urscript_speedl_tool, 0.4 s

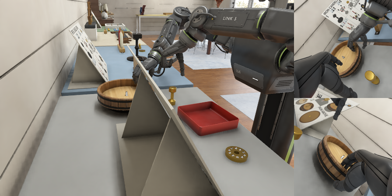R -10 310 844, -21 94 -26, -59 -34 -74, 37, tips 12 15 104, 18 64 105, 4 65 105, -10 65 102, -23 66 92. L 87 220 728, 0 100 0, 96 0 -28, 51, tips 13 4 105, 12 -83 106, 5 -36 62, -9 -34 55, -18 -33 50. Base. Camera 366, 0 41 91, 100 -1 0

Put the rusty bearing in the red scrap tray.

speedl(in_tool([0.000, -0.001, 0.001, 0.00, 0.00, 0.00]), a=5) # right
rq_move(158) # right
set_thumb([0.000, 0.013, 0.000]) # right
set_index([0.000, -0.014, 0.000]) # right
set_middle([0.000, -0.011, 0.000]) # right
set_ring([0.000, -0.011, 0.000]) # right
set_little([0.000, -0.012, 0.000]) # right
speedl(in_tool([-0.001, -0.001, -0.001, 0.00, 0.00, 0.00]), a=5) # left
rq_move(93) # left
set_thumb([0.000, 0.000, 0.000]) # left
set_index([0.000, 0.000, 0.000]) # left
set_middle([0.000, 0.000, 0.000]) # left
set_ring([0.000, 0.000, 0.000]) # left
set_little([0.000, 0.000, 0.000]) # left
set_base([0.000, 0.000, 0.000])
